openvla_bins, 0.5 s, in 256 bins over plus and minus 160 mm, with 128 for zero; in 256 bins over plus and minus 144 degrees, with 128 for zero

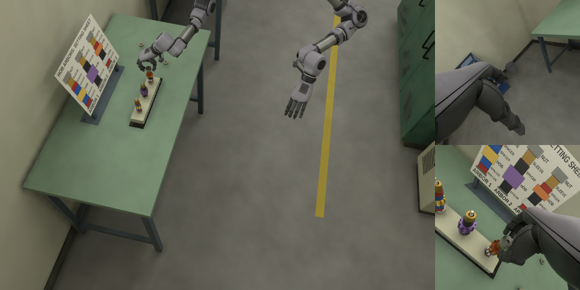R -365 -403 1962, -2 49 87, -100 -7 1, 37, tips 15 21 125, 23 73 126, 5 72 125, -11 40 66, -27 37 59. L 346 -182 1698, -3 50 87, 48 -75 45, 96, tips 15 12 123, 26 -105 124, 5 -106 125, -16 -106 122, -40 -102 103. Base. Camera 1677, 3 -50 -87

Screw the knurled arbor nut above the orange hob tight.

129 128 128 130 100 78 98 128 128 128 128 128 128 128 128 128 128 128 128 128 128 128 128 128 128 128 128 128 255 128 128 128 128 128 128 128 128 128 128 128 128 128 128 128 128 128 128
